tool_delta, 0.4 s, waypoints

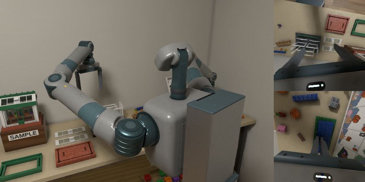R 529 713 1485, 0 100 0, -38 0 92, 7. L -293 438 1210, 0 100 0, -78 0 -63, 128. Base. Camera 1561, -1 35 94, 100 2 0

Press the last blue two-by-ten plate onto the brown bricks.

R524508484500500500501 L500500500500500500500
